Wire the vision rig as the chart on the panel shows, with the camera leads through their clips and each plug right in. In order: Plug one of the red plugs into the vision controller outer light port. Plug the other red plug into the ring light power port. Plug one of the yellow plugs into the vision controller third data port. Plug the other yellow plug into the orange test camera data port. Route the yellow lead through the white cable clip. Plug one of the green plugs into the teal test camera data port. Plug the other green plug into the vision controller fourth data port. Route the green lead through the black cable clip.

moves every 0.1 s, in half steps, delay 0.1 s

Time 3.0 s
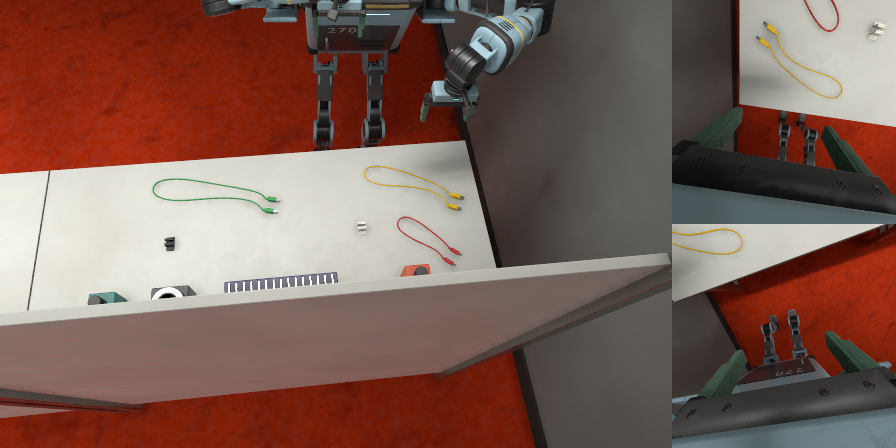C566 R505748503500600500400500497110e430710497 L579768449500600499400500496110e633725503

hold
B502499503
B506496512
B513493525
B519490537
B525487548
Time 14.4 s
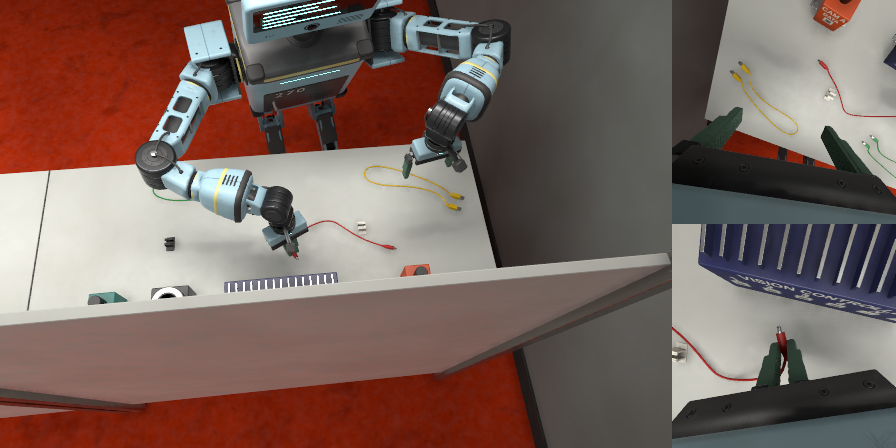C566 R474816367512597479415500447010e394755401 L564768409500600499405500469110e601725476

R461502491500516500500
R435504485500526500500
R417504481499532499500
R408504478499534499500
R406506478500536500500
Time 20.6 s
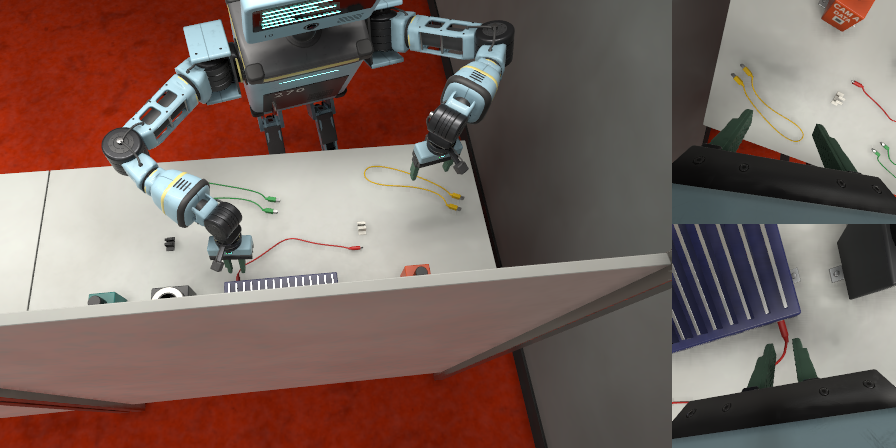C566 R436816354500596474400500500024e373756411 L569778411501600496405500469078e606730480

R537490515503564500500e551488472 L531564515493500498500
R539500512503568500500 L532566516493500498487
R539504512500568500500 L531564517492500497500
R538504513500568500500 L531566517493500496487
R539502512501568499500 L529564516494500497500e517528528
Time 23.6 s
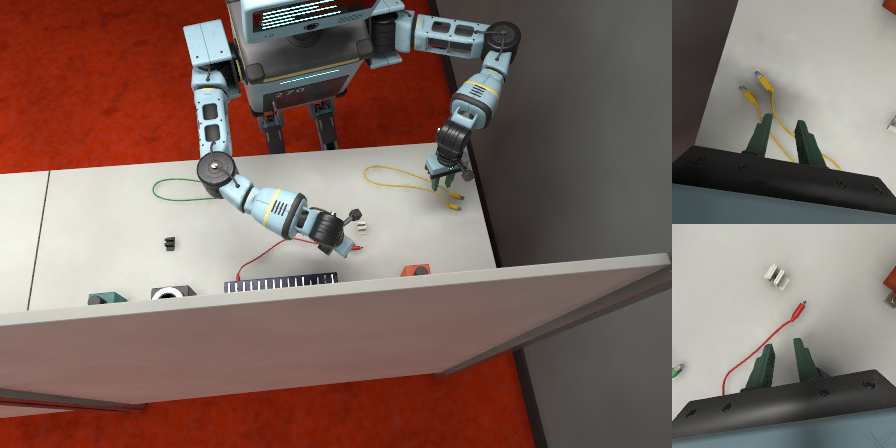C566 R508816373516597518575500434027e431762398 L585812419506598484405500469033e617746496

R547504505500568500500
R544508505500568500500
R541516505500564500500
R537526503501556499500e521500505
R523534503501536499500
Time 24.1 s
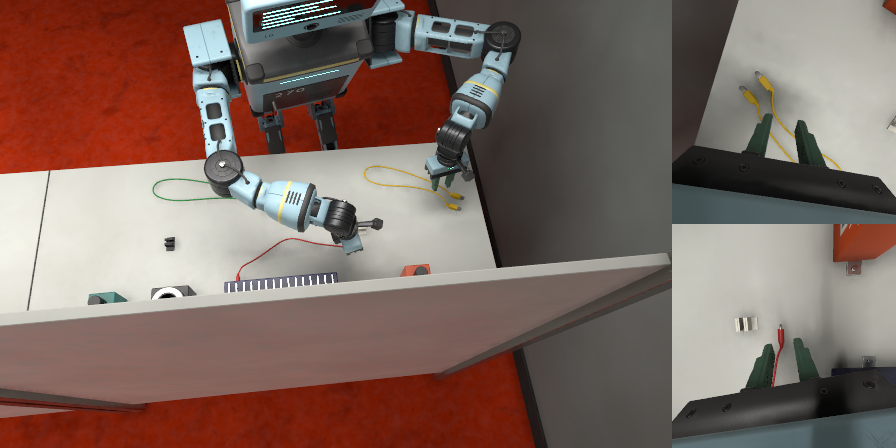C566 R520819374524597505521500402027e436762399 L585812419506598484405500469033e617746496

R510532502500518500500
R503520500
R501506499500502500500
hold
hold
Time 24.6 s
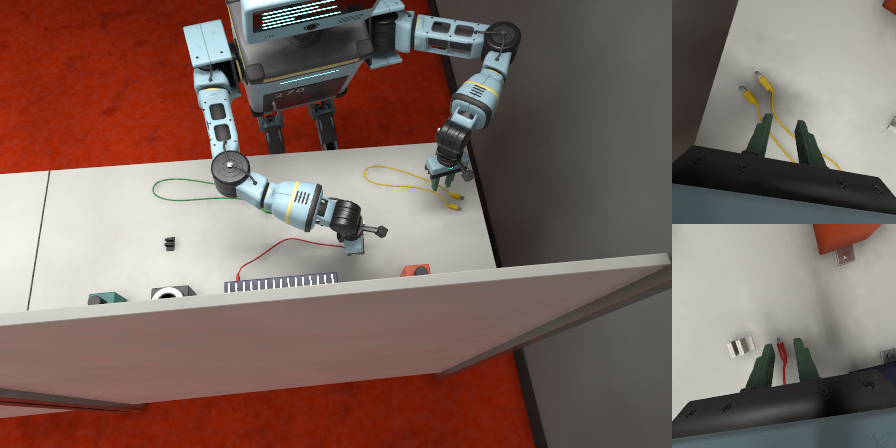C566 R524825375524597501503500400027e438763400 L585812419506598484405500469033e617746496

hold
hold
hold
L501500501
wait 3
R491508503500496500500
R486516505500494500500
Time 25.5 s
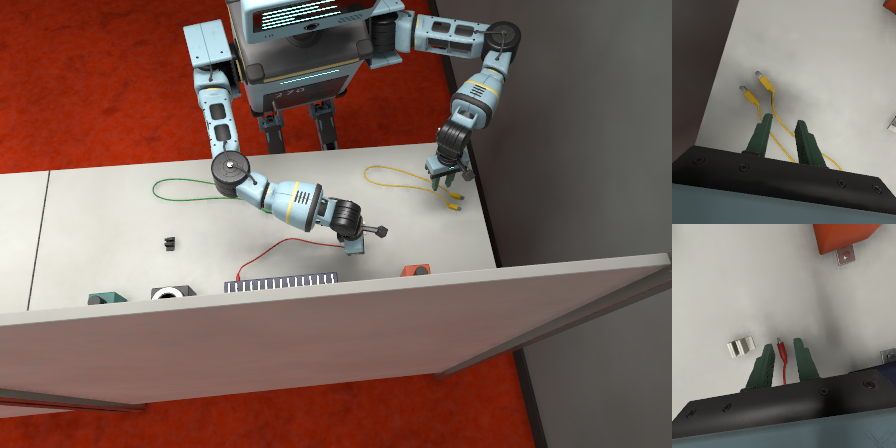C566 R524825375524597501503500400027e438763400 L585812419506598484405500469033e617746496

R483524505500494500500
R483528505500494500500
R489530506500494500500
R494526503
R499520501
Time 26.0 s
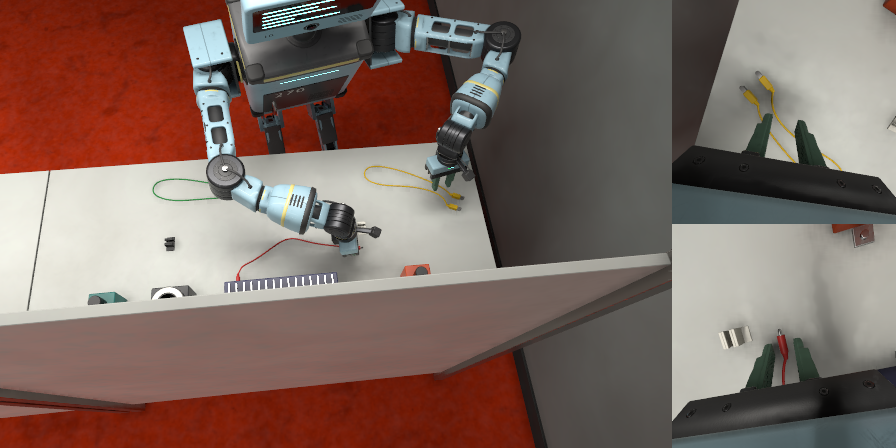C566 R520831376524597502509500400027e434767399 L585812419506598484405500469033e617746496

R500514500
R501508499
R500506500500500500473
hold
hold
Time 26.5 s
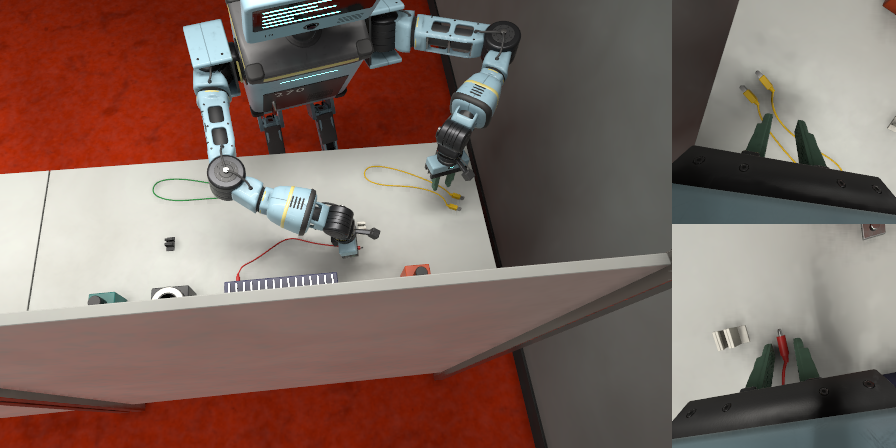C566 R519834376524597502509500400027e434768400 L585812420506598484405500469033e617746496

R500506497
hold
hold
R500490497
R500474497500498500500
R493452498500490500500
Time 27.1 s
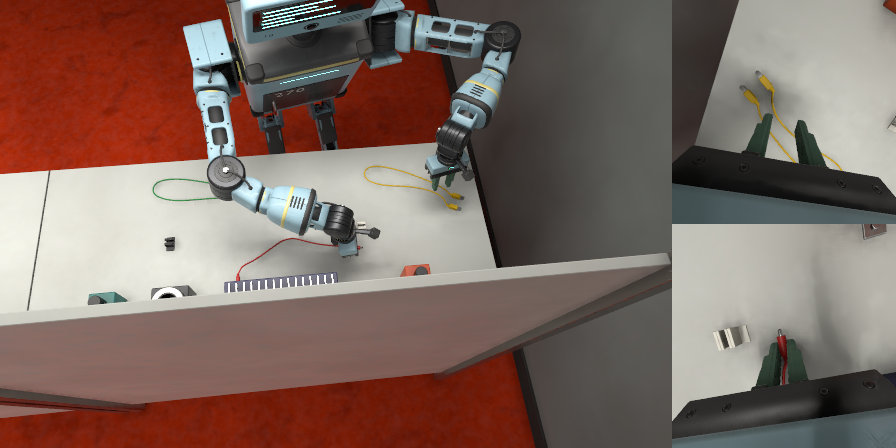C566 R519833376524597502509500400010e434768399 L585812419506598484405500469033e617746496

R483440500500478500500
R470448498500458500500
R462468498500442500500
R458484497500436500500
R455492497500434500500
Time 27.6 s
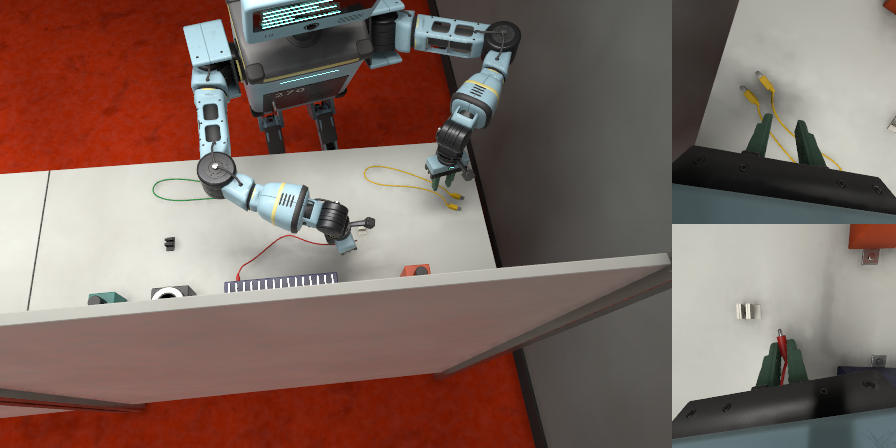C566 R513821376523597509538500408010e429763398 L585812419506598484405500469033e617746496

R452496497500434500500
R452498497500434500500
R451498495500434500500
R453498495500434500500
R453498495499434501500
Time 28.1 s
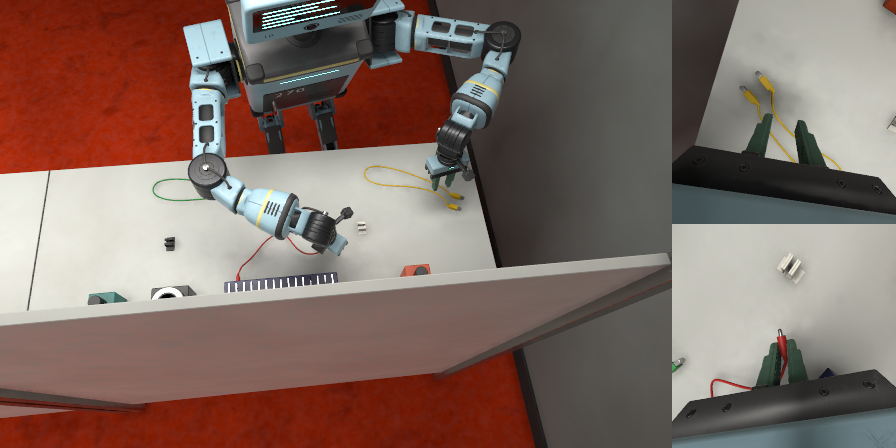C566 R500820375513597521586500448010e424763398 L585812419506598484405500469033e617746496

R452498494499434501500
R451498492500432500500
R452498494500434500500
R452496494500434500500
R452496491500434500500
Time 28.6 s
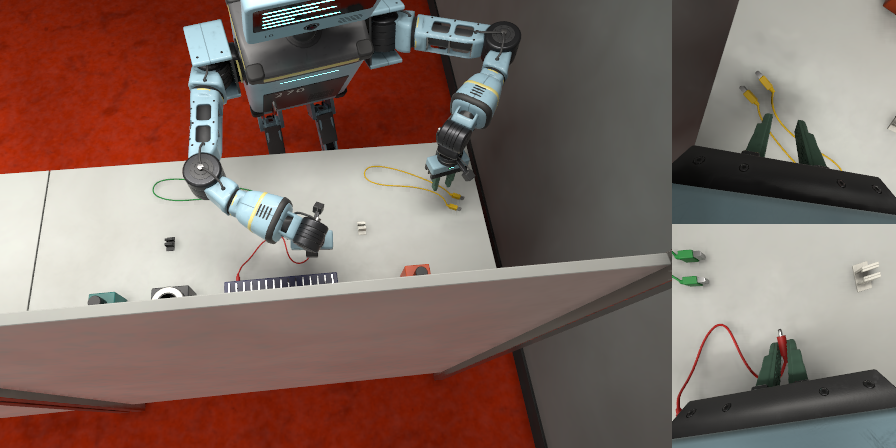C566 R487819373498597525600500509010e421762397 L585812419506598484405500469033e617746496

R452498491499434501500
R453498492499434501500
R452496491500434500500
R452498491500432500500
R453498490500434500500e466484502
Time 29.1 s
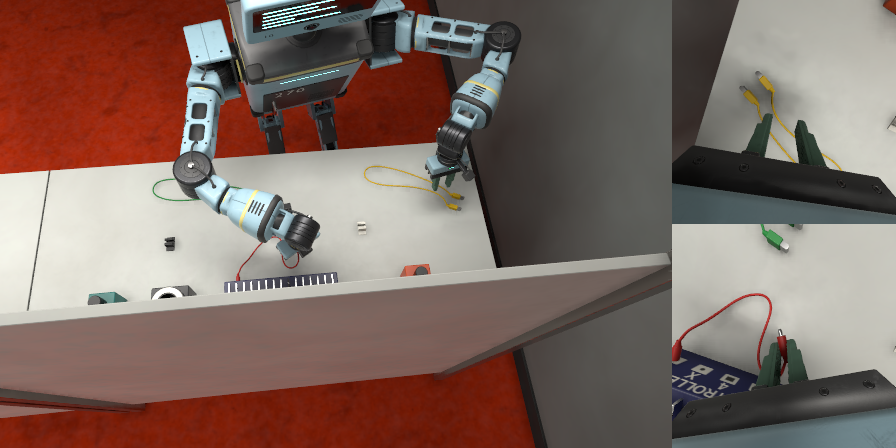C566 R474818371483597519574500567010e415760397 L585812419506598484405500469033e617746496

R453496490500434500500
R455496488500434500500
R455498488500434500500
R455496488500436500500
R455496488499434501500
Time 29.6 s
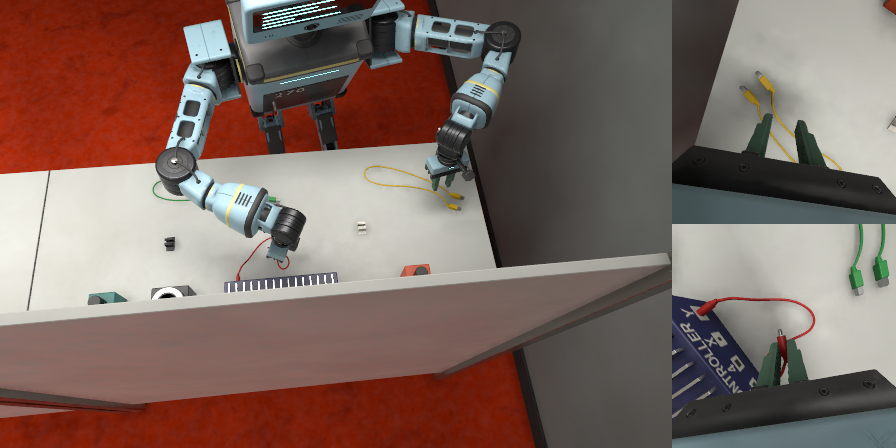C566 R461817368476597505520500598010e405757398 L585812419506598484405500469033e617746496

R456498490499434501500
R458498491500434500500
R458496488500434500500
R458496488500434500500
R458496491499434501500e442488523
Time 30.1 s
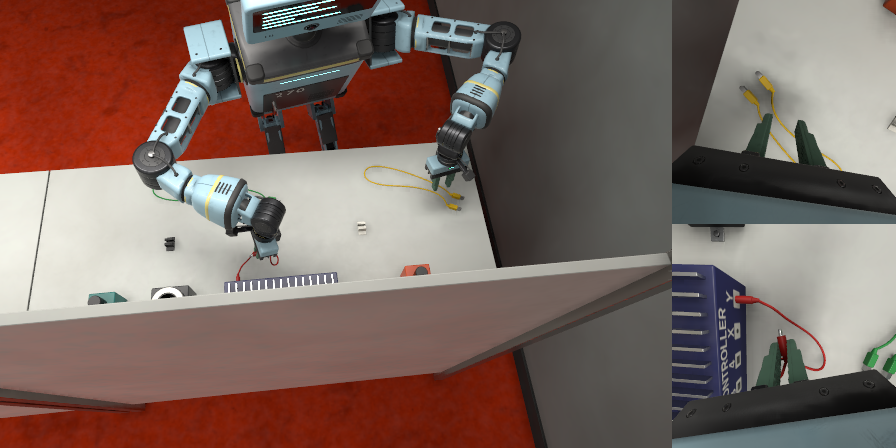C566 R449816365477597489458500591010e391756402 L585812419506598484405500469033e617746496

R459496490499436501500
R459498490500434500500
R459498490500434500500
R455498488499434501500
R452498488499434501500
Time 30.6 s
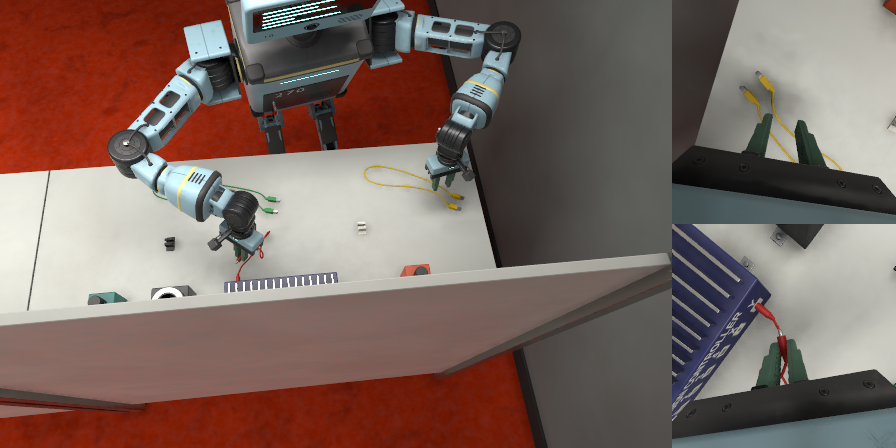C566 R437816363488597478412500548010e375755409 L585812419506598484405500469033e617746496

R444502485500436500500
R435506479500442500500
R428510472500458500500
R428516469500474500500
R440516472499488501500
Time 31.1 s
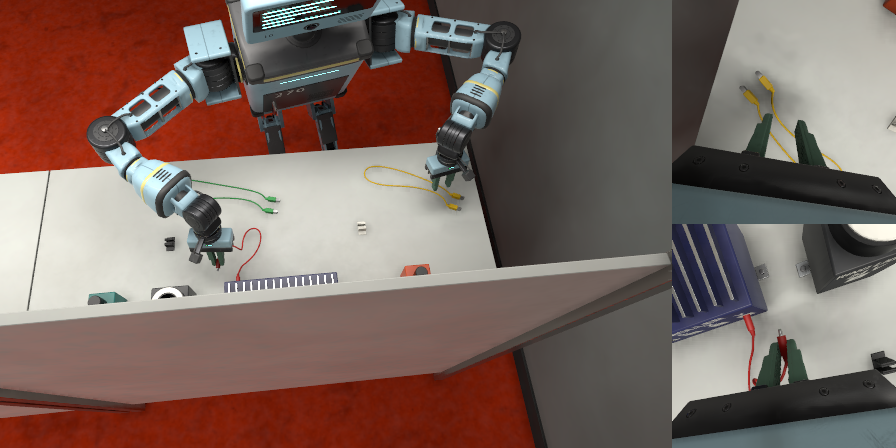C566 R421817358502597475400501496010e361757420 L585812419506598484405500469033e617746496

R458512480e489498511
R478506488
hold
hold
hold
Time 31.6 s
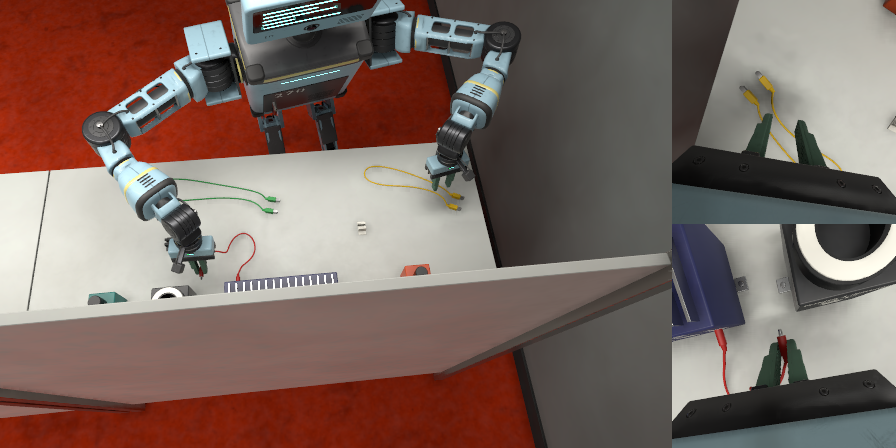C566 R411819353503597474400500490010e357757423 L585812419506598484405500469033e617747496

R489504500
R475508497
R458514494
R449518494
R444520494
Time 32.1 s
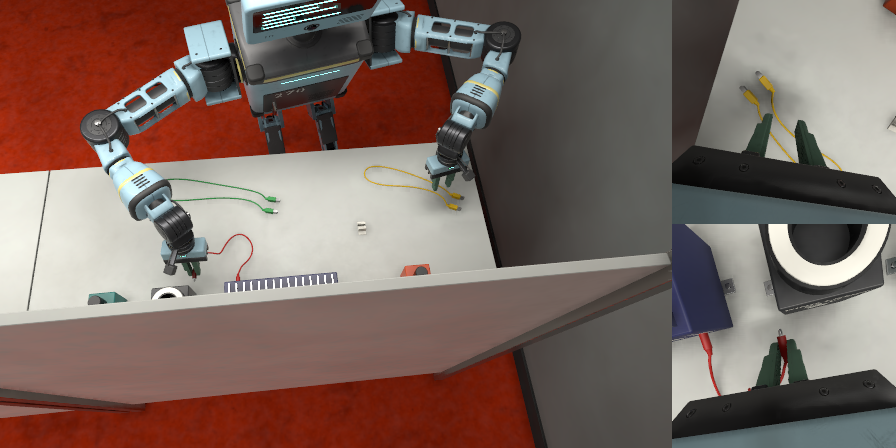C566 R404822352503597474400500490010e356758425 L585812419506598484405500469033e617747496

R446516491
R453514490
R466512485
R480508483
R495502483
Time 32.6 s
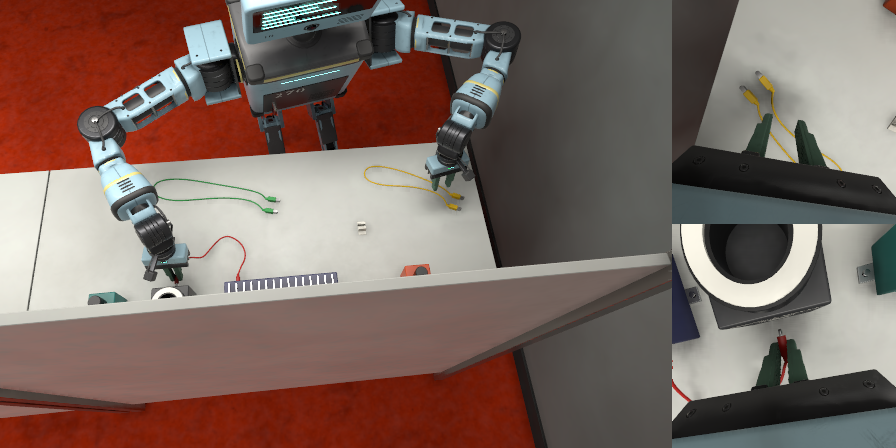C566 R392826349503597474400500490010e352759429 L585812419506598484405500469033e617747496

R500500483
R503500483
R504500487500498500500
R502500490
hold
